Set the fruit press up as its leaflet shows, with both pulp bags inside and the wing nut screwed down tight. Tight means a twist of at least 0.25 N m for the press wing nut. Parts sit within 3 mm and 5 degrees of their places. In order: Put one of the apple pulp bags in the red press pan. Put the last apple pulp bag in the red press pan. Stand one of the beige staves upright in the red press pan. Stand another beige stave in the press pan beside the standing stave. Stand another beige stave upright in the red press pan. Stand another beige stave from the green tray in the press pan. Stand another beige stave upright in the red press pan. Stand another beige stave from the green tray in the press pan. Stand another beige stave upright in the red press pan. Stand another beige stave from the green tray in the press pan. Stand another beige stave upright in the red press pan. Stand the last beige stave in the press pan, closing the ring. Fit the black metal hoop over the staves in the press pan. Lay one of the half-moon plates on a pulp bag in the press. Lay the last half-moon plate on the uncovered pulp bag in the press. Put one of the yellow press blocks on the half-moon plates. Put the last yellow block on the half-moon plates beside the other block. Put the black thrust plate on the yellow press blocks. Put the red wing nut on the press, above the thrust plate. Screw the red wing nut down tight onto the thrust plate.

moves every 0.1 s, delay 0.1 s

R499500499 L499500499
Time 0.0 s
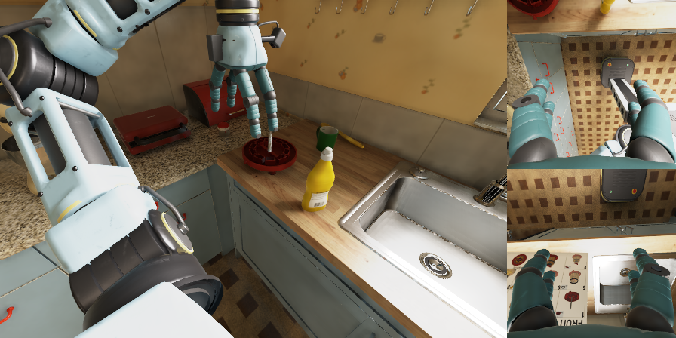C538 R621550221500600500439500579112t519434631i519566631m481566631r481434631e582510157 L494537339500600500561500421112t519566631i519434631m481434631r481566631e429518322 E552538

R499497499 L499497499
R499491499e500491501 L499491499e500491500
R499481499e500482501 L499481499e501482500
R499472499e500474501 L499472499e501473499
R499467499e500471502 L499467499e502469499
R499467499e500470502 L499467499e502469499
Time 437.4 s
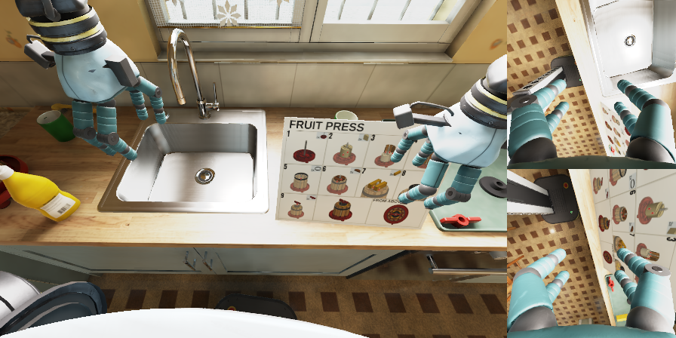C553 R567570299500600500524500597070t519457631i519543631m481544631r481457631e623540253 L451557313500600500527500596070t519543631i519457631m481457631r481543631e387526278 E507553

B503431490
B503432490
B503433491
B503435491
B503437491
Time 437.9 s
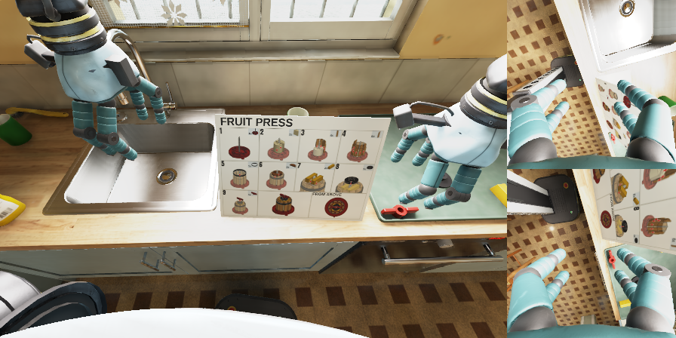C553 R567570299500600500524500597070t519457631i519543631m481544631r481457631e623540253 L451557314500600500527500596070t519543631i519457631m481457631r481543631e387526278 E507553

B503439491
B503441492
B503444493
B503446493
B502449493
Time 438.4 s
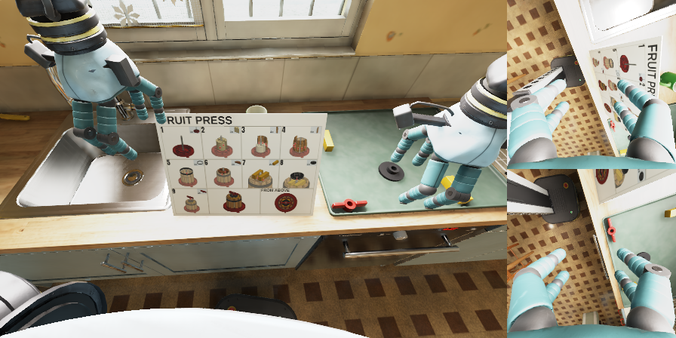C553 R567570299500600500524500597070t519457631i519543631m481544631r481457631e623540253 L451557314500600500527500596070t519543631i519457631m481457631r481543631e387526278 E507553

B502452493
B502455494
B502458494
B502462494
B502465495
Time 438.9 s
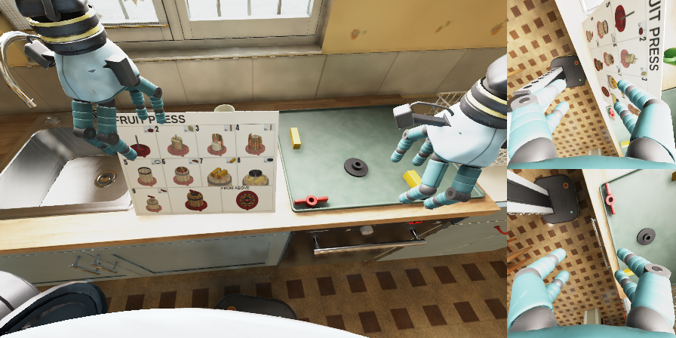C553 R567570299500600500524500597070t519457631i519543631m481544631r481457631e623540253 L451557314500600500527500596070t519543631i519457631m481457631r481543631e387526278 E507553

B502468496
B501472496
B501476496
B501480497
B501483498
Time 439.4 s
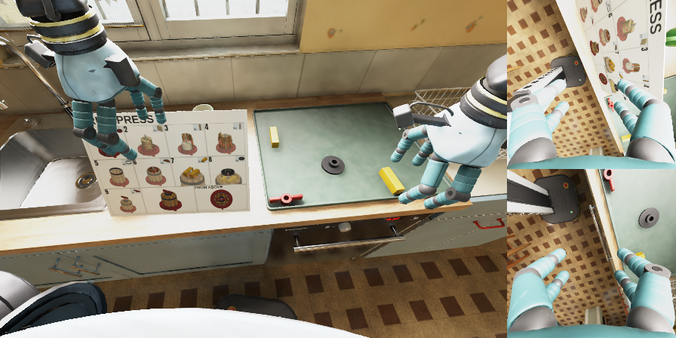C553 R567570299500600500524500597070t519457631i519543631m481544631r481457631e624540253 L451557314500600500527500596070t519543631i519457631m481457631r481543631e388526278 E507553

B501487499
B501491499
B500495499
hold
hold
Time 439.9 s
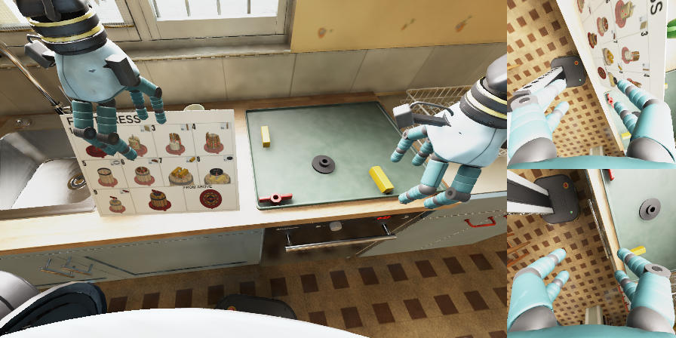C553 R567570299500600500524500597070t519457631i519543631m481544631r481457631e622540253 L451557314500600500527500596070t519543631i519457631m481457631r481543631e387526278 E507553

hold
hold
hold
hold
hold
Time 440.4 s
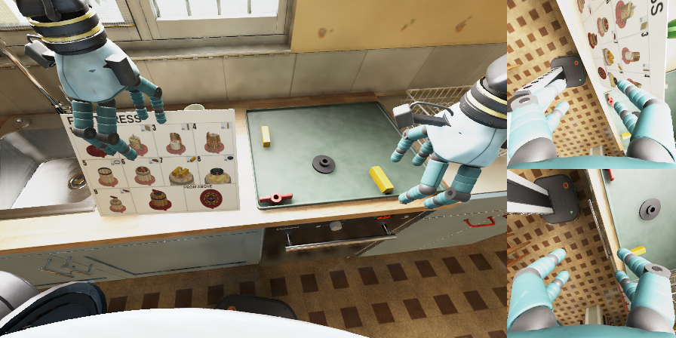C553 R567570299500600500524500597070t519457631i519543631m481544631r481457631e623540253 L451557314500600500527500596070t519543631i519457631m481457631r481543631e387526278 E507553

hold
hold
B501497501
B503490503
B506481505
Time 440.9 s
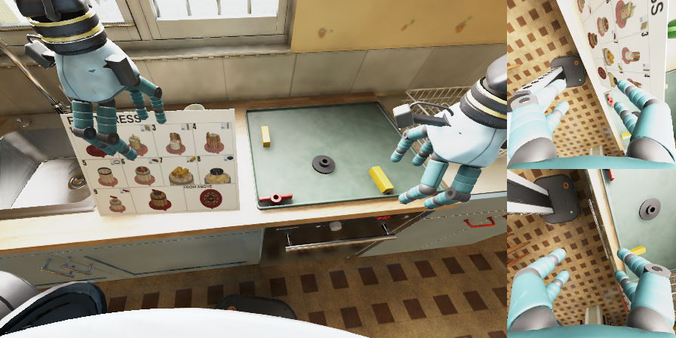C553 R568570299500600500524500597070t519457631i519543631m481544631r481457631e623540253 L451557314500600500527500596070t519543631i519457631m481457631r481543631e388526278 E507553

B510472507
B513464509
B515457511
B516451512
B518445514
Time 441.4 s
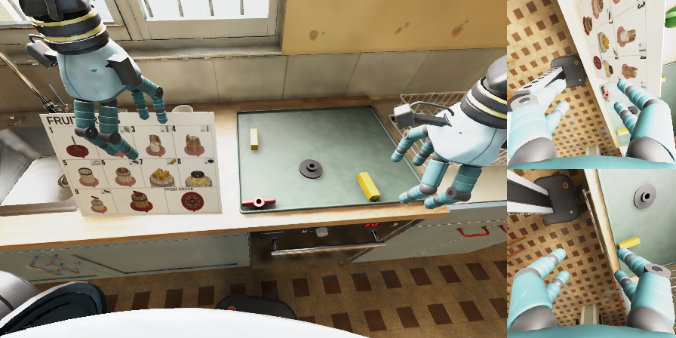C553 R568570299500600500524500597070t519457631i519543631m481544631r481457631e621540252 L451557314500600500527500596070t519543631i519457631m481457631r481543631e385525279 E507553

B521441515
B522437516
B523435517
B523433517
B524433517
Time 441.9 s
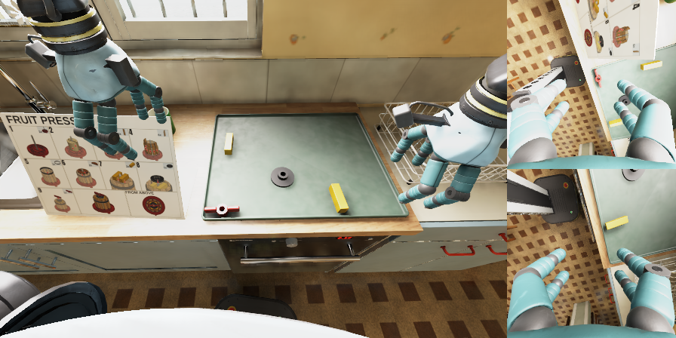C553 R567570299500600500524500597070t519457631i519543631m481544631r481457631e620540252 L451557314500600500527500596070t519543631i519457631m481457631r481543631e384526278 E507553

B523434517
B522436517
B521439515
B520444514
B518450513
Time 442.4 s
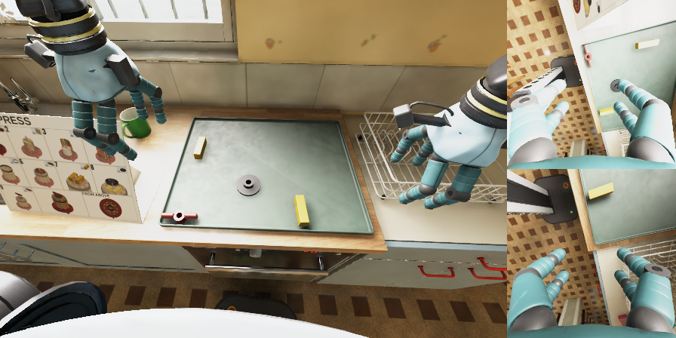C553 R567570299500600500524500597070t519457631i519543631m481544631r481457631e623540253 L451557314500600500527500596070t519543631i519457631m481457631r481543631e387526278 E507553

B515456512
B512462510
B510470507
B507479505
B504487503
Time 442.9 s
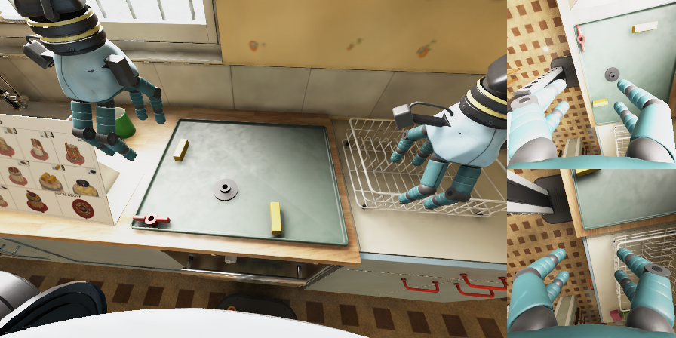C553 R567570299500600500524500597070t519457631i519543631m481544631r481457631e621540253 L451557313500600500527500596070t519543631i519457631m481457631r481543631e385526278 E507553

hold
hold
hold
hold
hold
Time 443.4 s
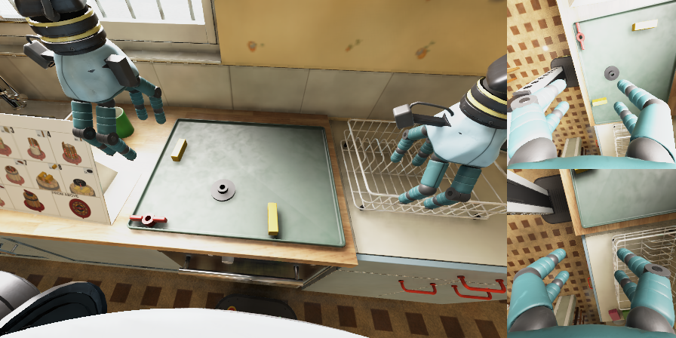C553 R568570299500600500524500597070t519457631i519543631m481544631r481457631e624540253 L451557313500600500527500596070t519543631i519457631m481457631r481543631e388526278 E507553

hold
hold
hold
hold
R494504500500504500500t500508500i500492500m500492500r500509500 L497505504500503500500t500491500i500509500m500506500r500491500
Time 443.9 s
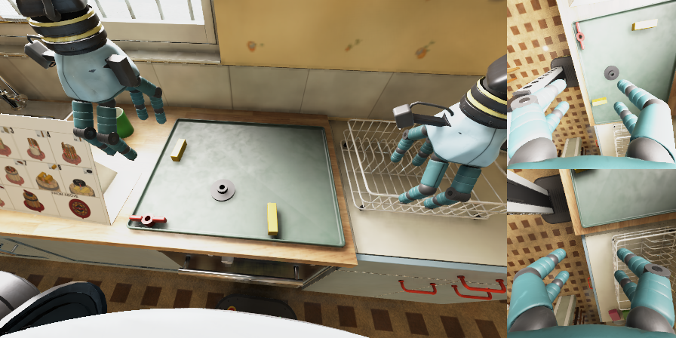C553 R567570299500600500524500597070t519457631i519543631m481544631r481457631e623540253 L451557314500600500527500596070t519543631i519457631m481457631r481543631e387526278 E507553

R488511501500509500500t500511500i500489500m500489500r500511500 L496512511500508500500t500489500i500511500r500489500
R476523504500517500500t500503500i500496500m500496500r500505500 L492525523500516500500t500495500i500505500r500495500
R463535506500526500500t500511498i500483497m500483497r500518497 L488536535500523500500t500496500i500505500m500505500r500495500
R450547509500535500500t500503499i500495499m500495499r500505499 L484549548500531500500m500505500
R439556510501543500500t500513498i500481496m500481496r500518496 L481558557501537500500t499500500i500501500m500501500r500499500
